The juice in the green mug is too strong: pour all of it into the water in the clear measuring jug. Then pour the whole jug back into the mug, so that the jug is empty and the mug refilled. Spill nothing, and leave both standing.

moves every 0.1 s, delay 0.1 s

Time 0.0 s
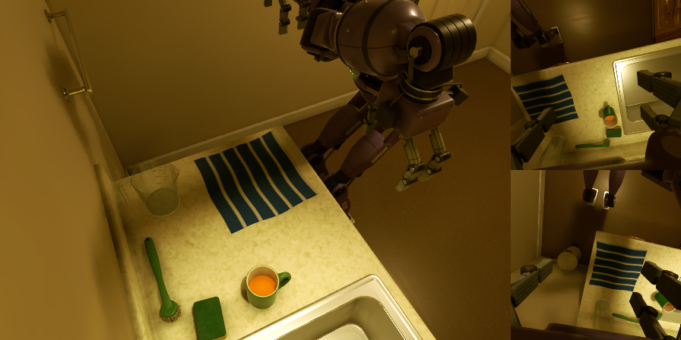C552 R514629478500600500542500409128e489608548 L563636364500600500543500409128e537614434

hold
R498501501 L499502499500501501500
R496502501499501501500 L497504498500504501500e501496504
R492505503498504501500 L495508497499507502500e502491508
R487508505497506501500 L492512495498511504500e501492509
R482510507495508502500 L489515493497516506500e500496506
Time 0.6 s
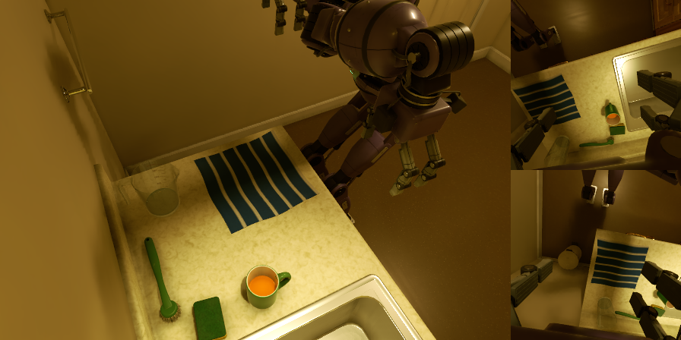C552 R510631480499600497538498407128e487609552 L560640362496600499532500405128e537611436

R478512508493510503500 L487518492496520507500e499498505
R475514509492513503500 L487520491494523507500e499497505
R474515509491514503500 L487520491493525508500
R475514509490514503500 L487519491492525508500e499500502
R476514508490514502500 L487519491491525508500e499501500
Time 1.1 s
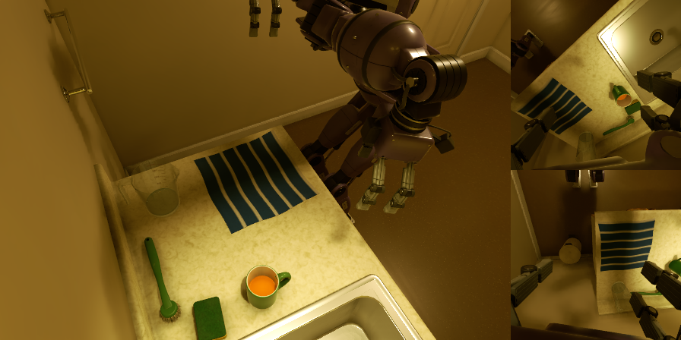C552 R496639484490598482514484402128e483616568 L553651357480598493488491401128e537610438

R477513508489514501500 L487518491490525508500e501498501
R478513508489514500500 L488517492490525508500
R479512508489514500500 L489517493489525507500
R480512507488513499500 L490517493487525507500e500502498
R480512507488513498500 L489517493486524507500e497506496
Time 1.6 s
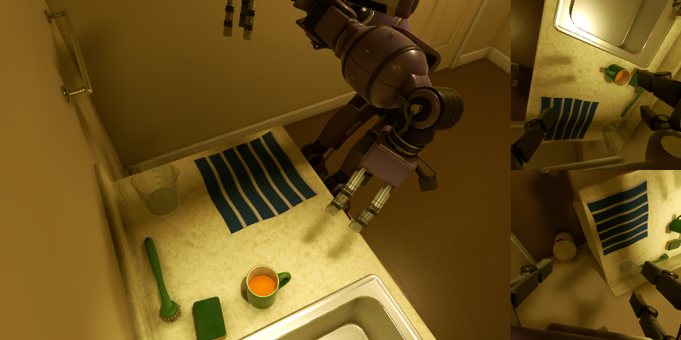C552 R483647489483591463486461409128e481624586 L546662352459590488443464426128e538609437

R479511507488513498500 L489517492486523506500e494512493
R480511506488512497500 L490516492485523506500e496510492
R481512506488512496500 L491517493485523506500
R481512505487512496500 L491517493484522506500
R481512504487511495500 L492517493483521506500
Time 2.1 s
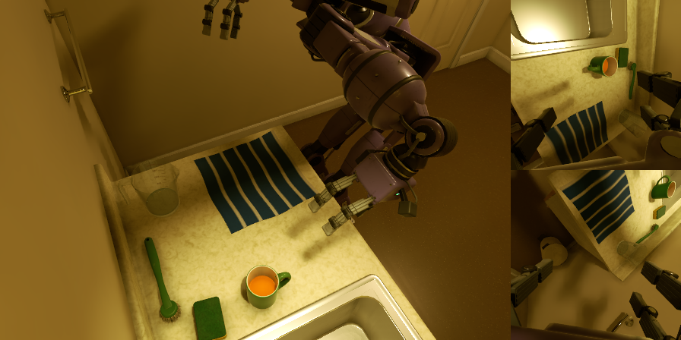C552 R473653491479583449464444425128e484632602 L541671348445582484425443467128e538613433

R480512503487510494500 L492516494482521505500
R480513502487510494500 L493517494481520505500
R480514502487510493500 L493518493480520505500
R481514501487510492500 L494519493480519505500
R481514500487509492500 L494519493479518505500
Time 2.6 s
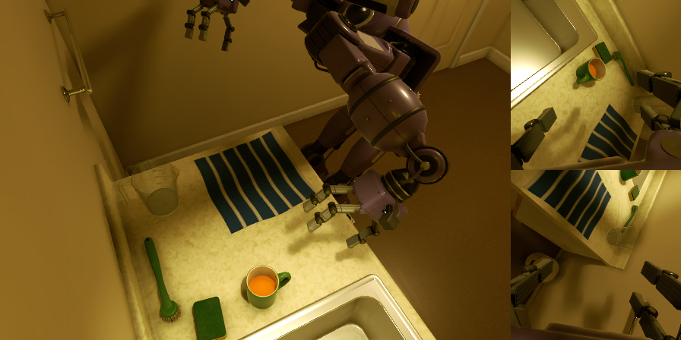C552 R462661492477571434443435450128e489640613 L537680344430569481428433521128e540615427

R480514500487508492500 L494519494478518505500
R479515500487508491500 L494519494478517505500
R479515500487507490500 L494520493478516505500
R479515500487506490500 L494521493477515504500
R478516499487506490500 L493521493476514504500
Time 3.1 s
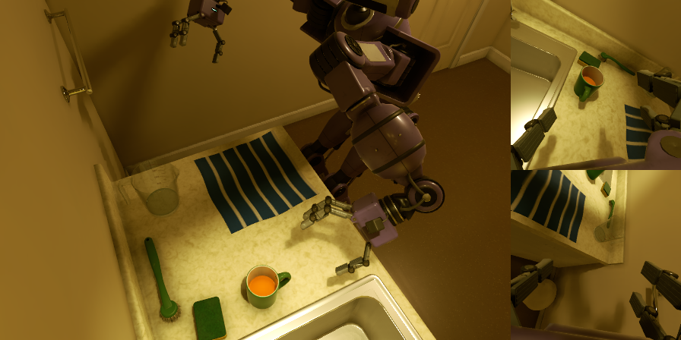C552 R449670492479556420424439477128e492645619 L533693340417552479451451572128e542623418

R477517500487506489500 L492522493475514505500e509516481
R476517500487505489500e500507502 L492523493475513505500e511516480
R476517500487504489500 L491523493476511504500e505522483
R476517500489503489500 L490523494477510504500e501525486
R477517500491503491500 L489521496481508503500
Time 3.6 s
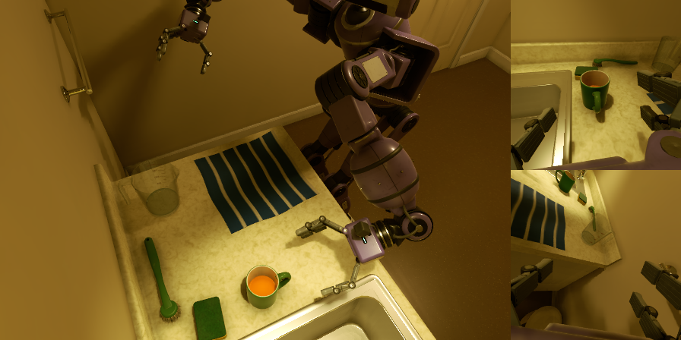C552 R436680492483541410411455496128e490650619 L528706336409535479473488596128e546635408

R482514500493502493500 L490519496485505502500
R488509500495501495500 L492515498490503502500
R493505500497501497500 L494512499496502501500
R496503500 L497508499
R498501500499500500500 L499503499
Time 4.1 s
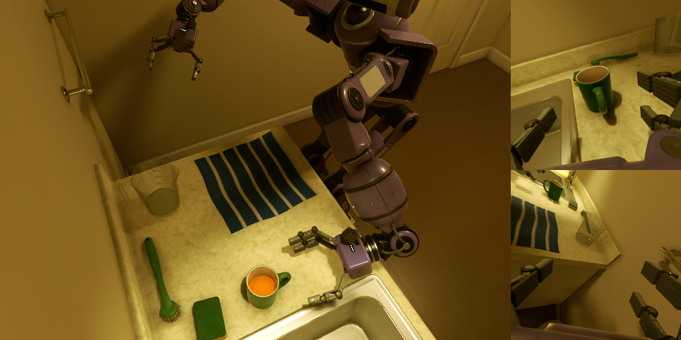C552 R430683491484536408408461501128e487656618 L524712335407530479478500598128e545643405

hold
hold
L499500500
L496501499
L492503499
L484506497
